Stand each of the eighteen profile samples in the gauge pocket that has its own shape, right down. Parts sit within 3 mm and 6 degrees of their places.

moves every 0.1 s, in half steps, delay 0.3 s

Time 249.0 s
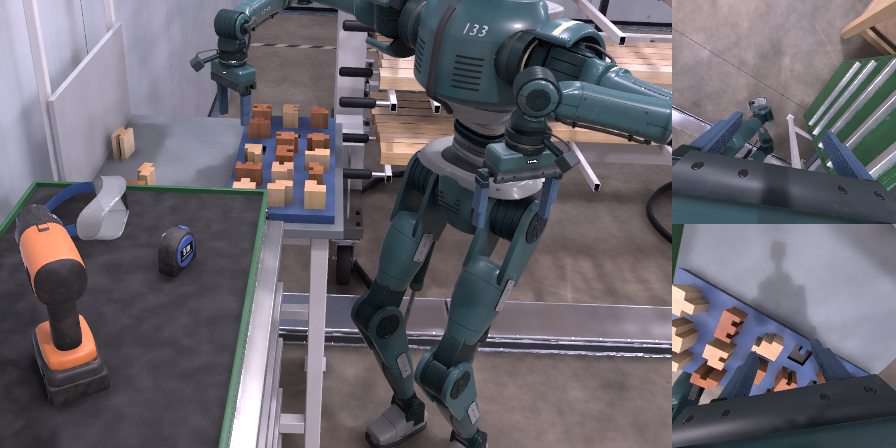C531 R449673651500600499433501574072e486611717 L574651507500600500405500470110e648608502

hold
hold
hold
hold
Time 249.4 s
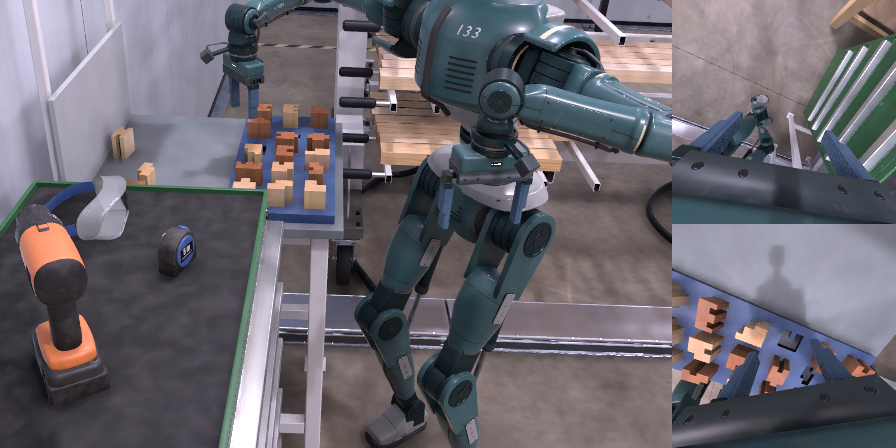C531 R452673660500600499440501580072e496611722 L563651505500600500402500480110e636608492

hold
R483496501497504503500
R465492500496510506500
R448496500493516509500
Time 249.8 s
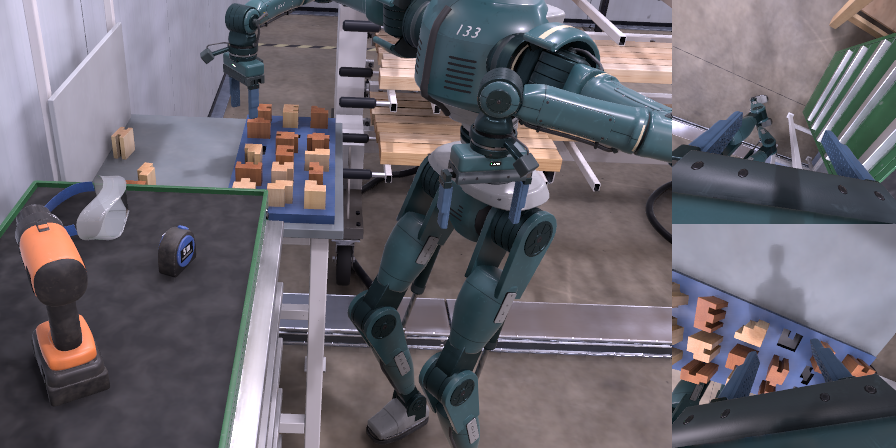C531 R452673660500600499440501580072e496611722 L563651505500600500402500480110e636608492

R434502504493520514500
R422504505492522516500
R413506504491524519500
R406508505491526521500
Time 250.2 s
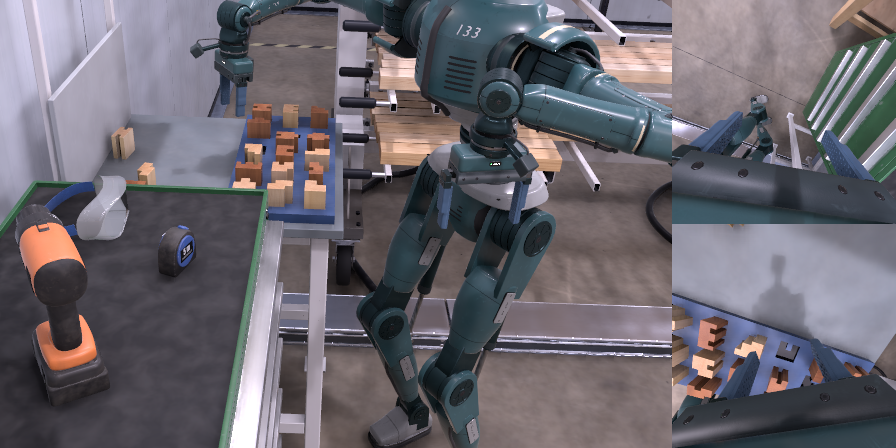C531 R443672661495600495448501585072e495611721 L563651505500600500402500480110e636608492

R406508503493528520500
R406510503493528520500
R406512505494528522500
R407514507497528523500
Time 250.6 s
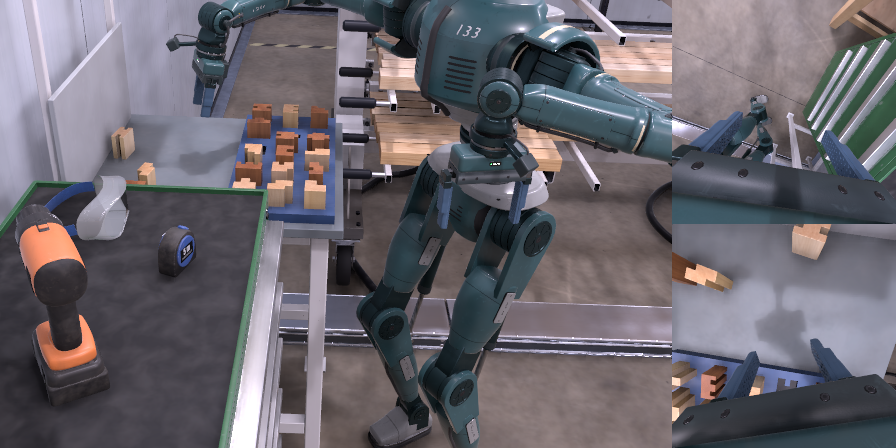C531 R424674661480598492465501594072e491612718 L563651505500600500402500480110e636608492

R410516508497526523500
R412518509499526522500e469508463
R417518509500524520500
R424516506501522517500
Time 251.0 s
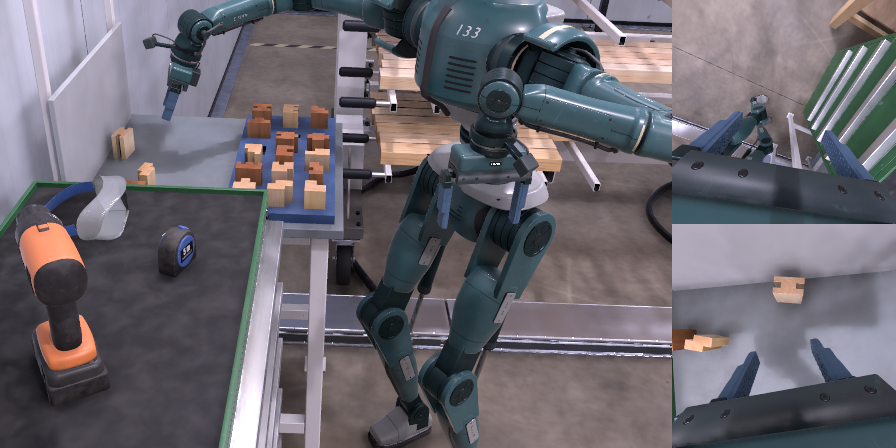C531 R403677662463593494486501599072e484614711 L563651505500600500402500480110e636608492

R434516504501520517500
R442516503500516515500
R452518505501514513500
R465520504502510510500
